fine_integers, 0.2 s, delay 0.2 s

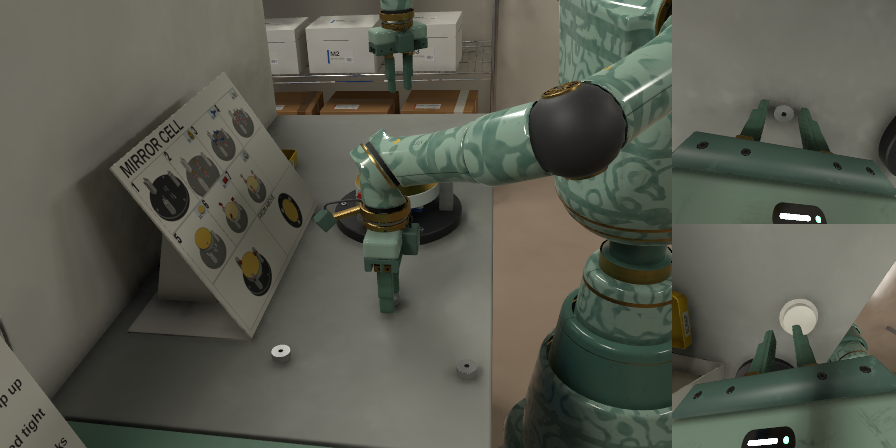R 383 -336 158, 0 1 -100, -96 -27 0, 24. L 478 218 17, 0 0 -100, -26 -97 0, 42. Base. Camera 553 1042 587, -1 -88 -48, -100 5 -8
38348,-33585,15795,-25000,18944,97,2449,47803,21800,1696,-31127,4113,-6,4248,0,0,0

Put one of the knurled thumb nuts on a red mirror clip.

38347,-33587,15790,-25000,18946,99,2449,47844,21794,1650,-31127,4109,-8,15,3,-6,4
